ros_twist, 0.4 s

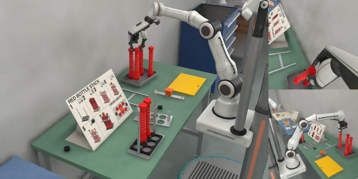R 729 -21 279, 1 1 -100, 76 64 1, 17, tips 22 38 176, 21 92 178, 9 62 101, -14 57 90, -29 55 81. Base. Camera -310 1611 1052, 47 -73 -49, -84 -54 0

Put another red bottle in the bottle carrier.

twist: {linear: {x: -0.103, y: 0.213, z: 0.054}, angular: {x: 0.00, y: 0.00, z: 0.00}}
gripper: {position: 0.003}
thumb: {thumb_x: 0.000, thumb_y: 0.004, thumb_z: -0.001}
index: {index_x: 0.002, index_y: -0.004, index_z: 0.000}
middle: {middle_x: 0.000, middle_y: 0.001, middle_z: -0.013}
ring: {ring_x: 0.000, ring_y: 0.002, ring_z: -0.013}
little: {little_x: -0.001, little_y: 0.002, little_z: -0.010}
cmd_vel: {linear: {x: 0.000, y: 0.000}, angular: {z: 0.000}}
